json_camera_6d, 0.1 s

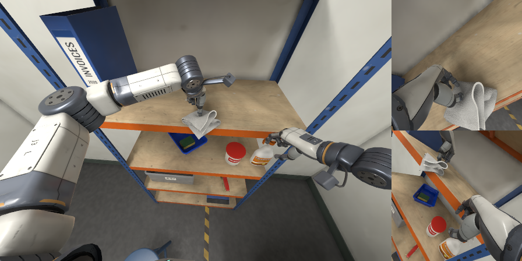R 270 63 456, -14 40 91, -39 -86 32, 25, tips 15 19 124, 15 75 125, 6 43 74, -10 40 66, -21 39 59. L 19 -80 529, 5 69 72, -10 72 -68, 7, tips 15 -32 124, 16 -63 125, 7 -44 72, -10 -41 64, -22 -40 57. Camera 1666, 0 -67 -74
{"right": {"position": [0.270, 0.063, 0.456], "rotation": [-0.908, 0.311, -0.282, -0.394, -0.863, 0.316], "gripper": 0.025, "thumb": [0.015, 0.019, 0.124], "index": [0.015, 0.075, 0.125], "middle": [0.006, 0.043, 0.074], "ring": [-0.010, 0.040, 0.066], "little": [-0.021, 0.039, 0.059]}, "left": {"position": [0.019, -0.080, 0.529], "rotation": [0.994, 0.034, -0.103, -0.096, 0.723, -0.684], "gripper": 0.007, "thumb": [0.015, -0.032, 0.124], "index": [0.016, -0.063, 0.125], "middle": [0.007, -0.044, 0.072], "ring": [-0.010, -0.041, 0.064], "little": [-0.022, -0.040, 0.057]}}

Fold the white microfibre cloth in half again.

{"right": {"position": [0.270, 0.063, 0.456], "rotation": [-0.908, 0.311, -0.282, -0.394, -0.863, 0.316], "gripper": 0.025, "thumb": [0.015, 0.019, 0.124], "index": [0.015, 0.074, 0.126], "middle": [0.006, 0.043, 0.074], "ring": [-0.010, 0.040, 0.066], "little": [-0.021, 0.039, 0.059]}, "left": {"position": [0.018, -0.090, 0.517], "rotation": [0.995, 0.034, -0.098, -0.095, 0.692, -0.716], "gripper": 0.027, "thumb": [0.015, -0.017, 0.125], "index": [0.015, -0.076, 0.126], "middle": [0.006, -0.044, 0.073], "ring": [-0.010, -0.041, 0.065], "little": [-0.022, -0.040, 0.058]}}
